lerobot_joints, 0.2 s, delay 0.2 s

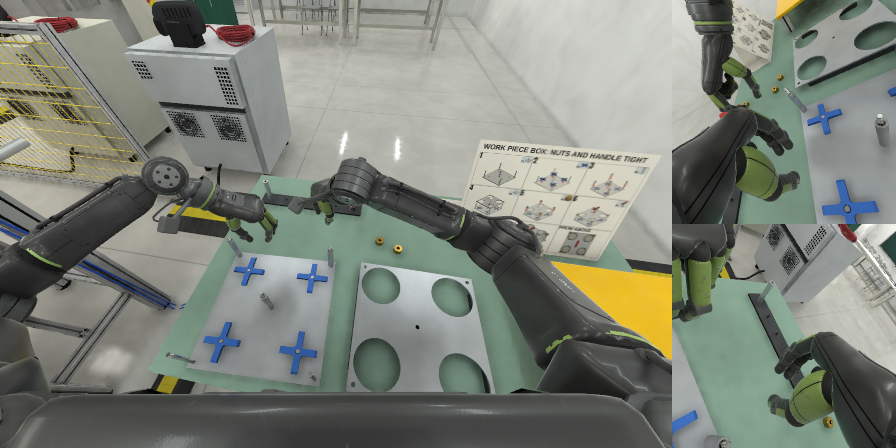R joints 61 18 -67 106 37 -84 47, 483 32 140, 3 0 -100, 89 46 3, 27, tips 15 26 124, 24 68 125, 6 69 125, -10 40 66, -21 39 60. L joints 52 59 -52 109 100 -69 -41, 414 192 138, -2 -5 -100, -16 99 -5, 28, tips 14 -26 125, 23 -68 126, 6 -68 125, -10 -40 66, -21 -39 59. Torso joints 428. Base. Head 0 52. Camera 98 2 590, 62 0 -79, 0 -100 0
{"right_j1.pos": 61.2, "right_j2.pos": 18.1, "right_j3.pos": -66.5, "right_j4.pos": 106.0, "right_j5.pos": 36.6, "right_j6.pos": -83.7, "right_j7.pos": 47.2, "right_grip.pos": 28, "right_thumb_x.pos": 15.2, "right_thumb_y.pos": 26.0, "right_thumb_z.pos": 124.0, "right_index_x.pos": 23.7, "right_index_y.pos": 67.7, "right_index_z.pos": 124.9, "right_middle_x.pos": 6.3, "right_middle_y.pos": 68.5, "right_middle_z.pos": 125.4, "right_ring_x.pos": -9.7, "right_ring_y.pos": 40.2, "right_ring_z.pos": 65.6, "right_little_x.pos": -21.4, "right_little_y.pos": 38.8, "right_little_z.pos": 59.5, "left_j1.pos": 51.6, "left_j2.pos": 59.4, "left_j3.pos": -51.8, "left_j4.pos": 108.9, "left_j5.pos": 100.1, "left_j6.pos": -69.5, "left_j7.pos": -41.1, "left_grip.pos": 29, "left_thumb_x.pos": 14.4, "left_thumb_y.pos": -25.6, "left_thumb_z.pos": 124.8, "left_index_x.pos": 23.2, "left_index_y.pos": -68.5, "left_index_z.pos": 125.9, "left_middle_x.pos": 6.2, "left_middle_y.pos": -68.3, "left_middle_z.pos": 125.5, "left_ring_x.pos": -10.0, "left_ring_y.pos": -40.0, "left_ring_z.pos": 66.0, "left_little_x.pos": -21.5, "left_little_y.pos": -38.7, "left_little_z.pos": 59.2, "t1.pos": 427.8, "forward.pos": 0.0, "left.pos": 0.0, "turn_left.pos": 0.0, "pan.pos": 0.0, "tilt.pos": 51.7}

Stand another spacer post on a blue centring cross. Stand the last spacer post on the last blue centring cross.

{"right_j1.pos": 64.4, "right_j2.pos": 12.9, "right_j3.pos": -66.1, "right_j4.pos": 90.9, "right_j5.pos": 36.8, "right_j6.pos": -79.2, "right_j7.pos": 45.3, "right_grip.pos": 28, "right_thumb_x.pos": 15.4, "right_thumb_y.pos": 25.7, "right_thumb_z.pos": 124.0, "right_index_x.pos": 23.7, "right_index_y.pos": 67.8, "right_index_z.pos": 124.9, "right_middle_x.pos": 6.3, "right_middle_y.pos": 68.6, "right_middle_z.pos": 125.4, "right_ring_x.pos": -9.7, "right_ring_y.pos": 40.3, "right_ring_z.pos": 65.8, "right_little_x.pos": -21.0, "right_little_y.pos": 39.1, "right_little_z.pos": 59.6, "left_j1.pos": 56.4, "left_j2.pos": 52.3, "left_j3.pos": -52.7, "left_j4.pos": 95.3, "left_j5.pos": 89.5, "left_j6.pos": -66.7, "left_j7.pos": -29.0, "left_grip.pos": 29, "left_thumb_x.pos": 14.6, "left_thumb_y.pos": -25.5, "left_thumb_z.pos": 124.8, "left_index_x.pos": 23.2, "left_index_y.pos": -68.7, "left_index_z.pos": 126.0, "left_middle_x.pos": 6.2, "left_middle_y.pos": -68.4, "left_middle_z.pos": 125.5, "left_ring_x.pos": -10.0, "left_ring_y.pos": -40.0, "left_ring_z.pos": 66.1, "left_little_x.pos": -21.2, "left_little_y.pos": -38.7, "left_little_z.pos": 59.1, "t1.pos": 428.2, "forward.pos": 0.0, "left.pos": 0.0, "turn_left.pos": 0.0, "pan.pos": 0.0, "tilt.pos": 51.7}
